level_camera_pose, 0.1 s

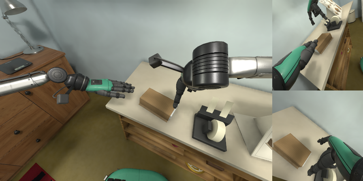R 162 291 246, 2 100 3, 47 -3 88, 96, tips 15 -12 123, 24 106 124, 6 106 125, -10 40 66, -22 39 59. L -108 367 266, 26 97 -3, -92 23 -31, 30, tips 56 -104 74, 27 -144 97, 5 -154 102, -17 -145 97, -39 -120 88. Base. Camera 455, -1 74 67, 100 1 0
R540573311502600503547497588096t500500500i500500500m500500500r500500500l500500500 L473592317526597497408523469030t500500500i500500500m500500500r500500500l500500500 B500500500

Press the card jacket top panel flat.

R541572311502600502546497588096 L473592317525597496408523469030m499501500r500501501l500498497
